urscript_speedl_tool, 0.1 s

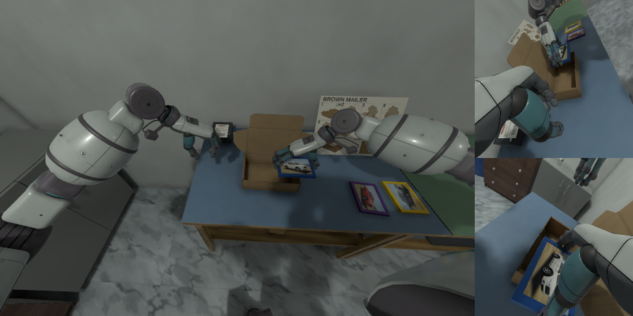R 250 538 430, 0 100 -1, -100 0 8, 119, tips 21 -25 145, 30 140 148, 6 140 148. L -122 430 403, 0 100 1, -95 0 -32, 34, tips 21 -31 153, 30 -85 155, 6 -85 154. Base. Head -13 48. Camera 646, 0 75 66, 100 0 0

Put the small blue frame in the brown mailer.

speedl(in_tool([-0.017, 0.219, 0.020, 0.00, 0.00, 0.00]), a=5) # right
rq_move(0) # right
set_thumb([0.000, 0.000, 0.000]) # right
set_index([0.000, 0.000, 0.000]) # right
set_middle([0.000, 0.000, 0.000]) # right
speedl(in_tool([0.000, 0.000, 0.000, 0.00, 0.00, 0.00]), a=5) # left
rq_move(183) # left
set_thumb([0.000, 0.000, 0.000]) # left
set_index([0.000, 0.000, 0.000]) # left
set_middle([0.000, 0.000, 0.000]) # left
set_base([0.000, 0.000, 0.00])
set_head([0.00, 0.00])
